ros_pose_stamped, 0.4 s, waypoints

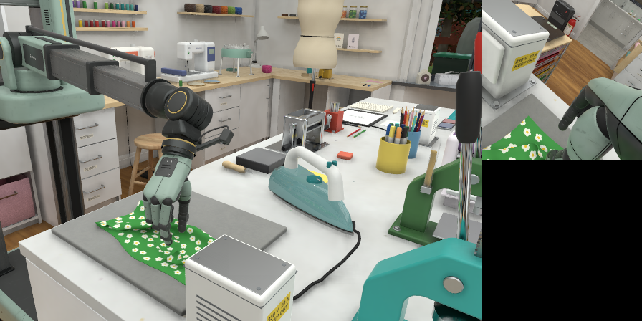R 923 -208 83, 7 2 -100, 25 -97 0, 18, tips 15 24 124, 15 70 126, 6 44 74, -10 40 66. Camera 1362 -622 450, -55 76 -35, 80 59 3
pose: {position: {x: 0.9233, y: -0.2083, z: 0.0830}, orientation: {x: -0.991, y: -0.128, z: -0.034, w: 0.005}}
gripper: {position: 0.0178}
thumb: {thumb_x: 0.0150, thumb_y: 0.0240, thumb_z: 0.1245}
index: {index_x: 0.0150, index_y: 0.0700, index_z: 0.1256}
middle: {middle_x: 0.0060, middle_y: 0.0436, middle_z: 0.0742}
ring: {ring_x: -0.0101, ring_y: 0.0401, ring_z: 0.0663}

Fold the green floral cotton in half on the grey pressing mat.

pose: {position: {x: 0.9231, y: -0.2076, z: 0.0345}, orientation: {x: -0.991, y: -0.128, z: -0.034, w: 0.004}}
gripper: {position: 0.0176}
thumb: {thumb_x: 0.0150, thumb_y: 0.0238, thumb_z: 0.1245}
index: {index_x: 0.0152, index_y: 0.0694, index_z: 0.1256}
middle: {middle_x: 0.0056, middle_y: 0.0439, middle_z: 0.0739}
ring: {ring_x: -0.0101, ring_y: 0.0401, ring_z: 0.0664}
